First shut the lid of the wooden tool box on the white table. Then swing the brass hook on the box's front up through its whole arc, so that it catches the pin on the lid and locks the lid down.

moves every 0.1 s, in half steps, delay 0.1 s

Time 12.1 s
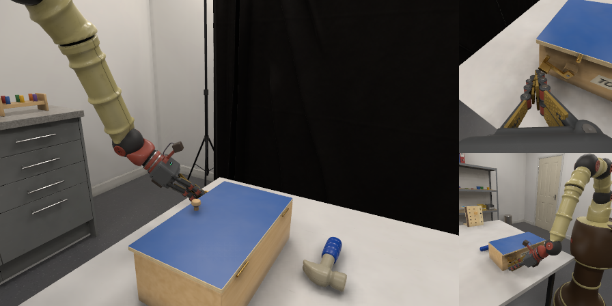C518 R482600434577564502503500400000e407464385

R492456481
R490460477
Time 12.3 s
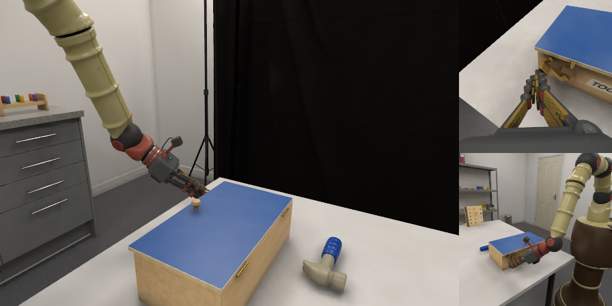C518 R482595433577564503503500400000e407460383

R487464473
R485470471
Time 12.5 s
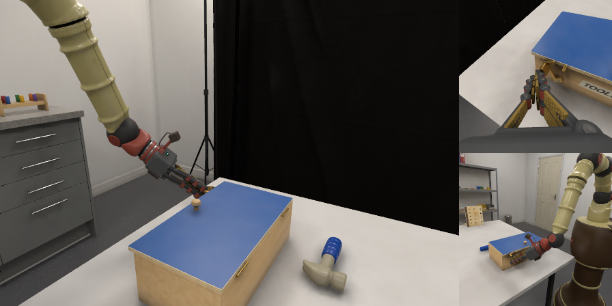C518 R481592430577564503503501400000e406456381

R485478473
R487484475
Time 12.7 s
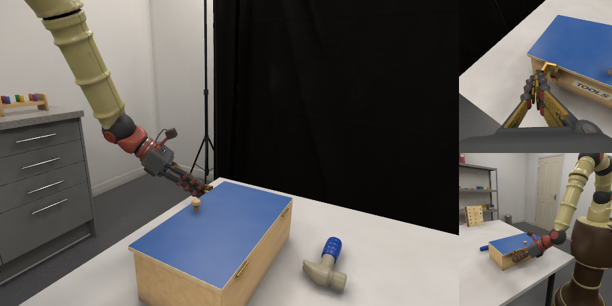C518 R479589428577564503503501400000e405453379

R490488479
hold
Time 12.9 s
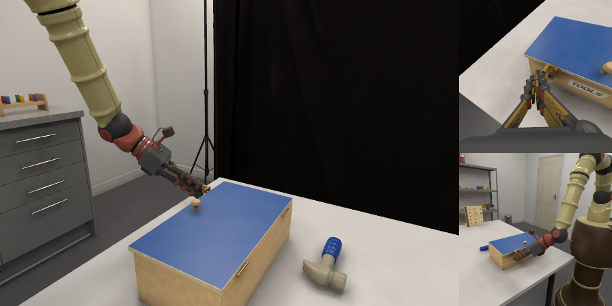C518 R478588426577564503503501400000e404451378

hold
hold
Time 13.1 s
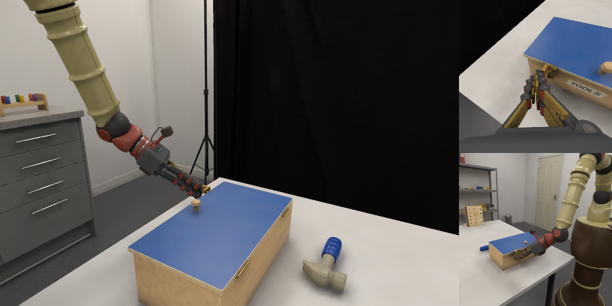C518 R478587425577564503504500400000e404450377

hold
R492486503
R483474510500502500540
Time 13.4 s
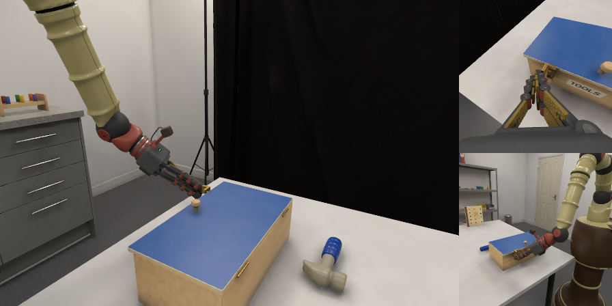C518 R478587425577564503503500400000e404450377

R467454515500502500540
R457444513500500500540
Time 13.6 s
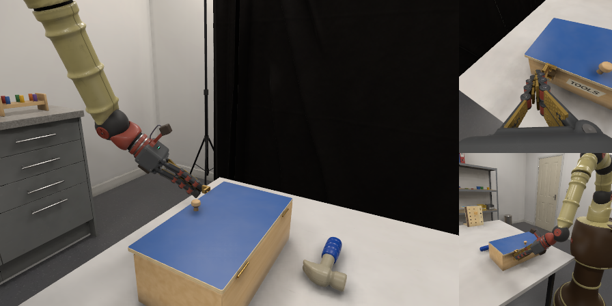C518 R476585426577564502503500400000e402448377

R453436511500500500540
R454434507500500500540
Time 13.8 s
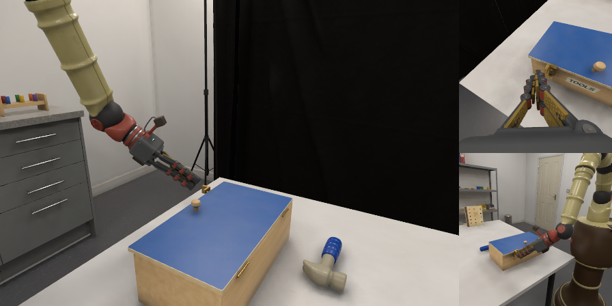C518 R472580428577564502503500400000e399444376

R458432506500500500540
R464436504500502500540
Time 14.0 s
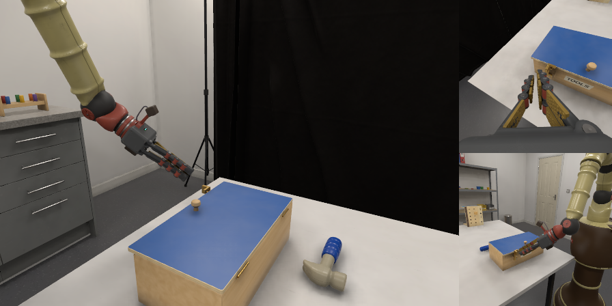C518 R467573429577564503503500400010e395439374

R472448503500502500540
R482462500498500500540
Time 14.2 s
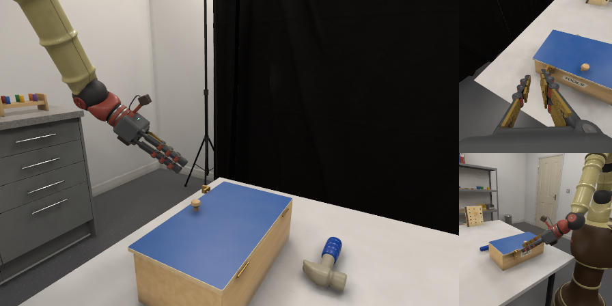C518 R463566429577564503503501400028e392434372

R490480499498500500540
R498490498500500500540
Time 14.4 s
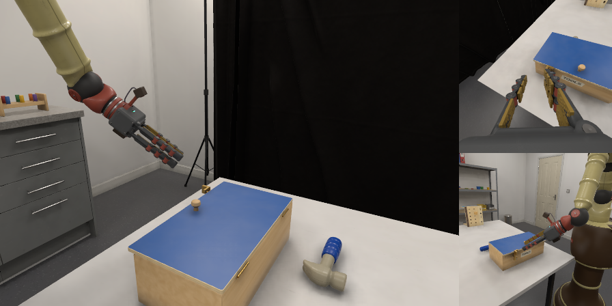C518 R461563429577564502503500400045e390431370

R500496498500500500540
R500496498500500500537
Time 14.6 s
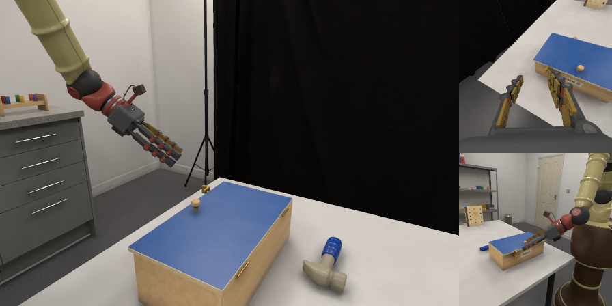C518 R461562430577564502503500400063e390431370

hold
R498496496
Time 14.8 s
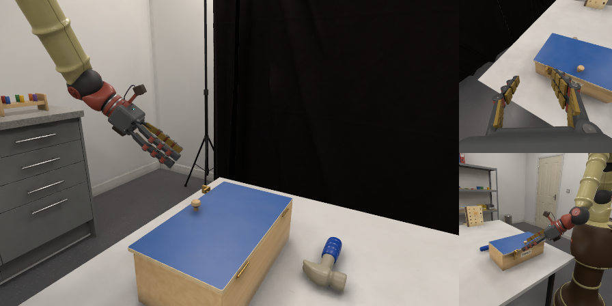C518 R461562430576564502503500400081e390431370

R498496496
hold
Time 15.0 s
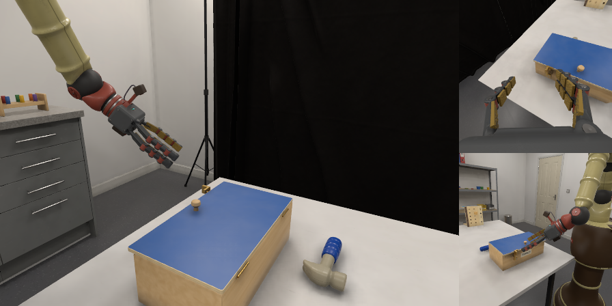C518 R461562430577564502503500400099e390431370

hold
hold
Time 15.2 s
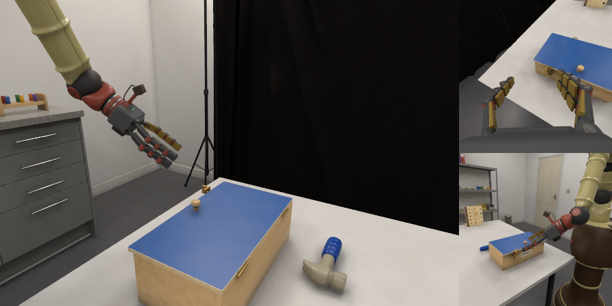C518 R461562430577564502503500400100e390431370

hold
hold
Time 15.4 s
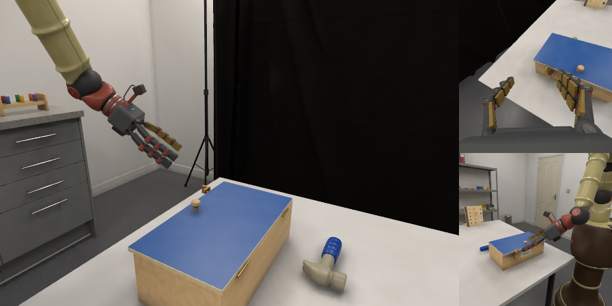C518 R461562430577564502503500400100e390431370

hold
hold
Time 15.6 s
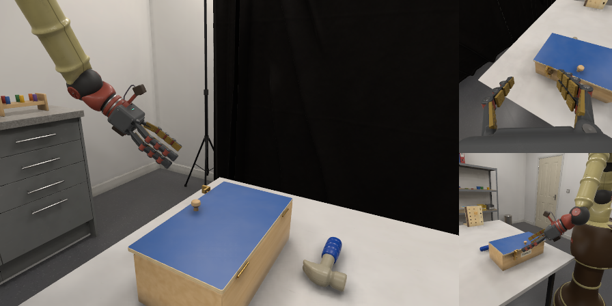C518 R461562430577564502503500400100e390431370

hold
hold
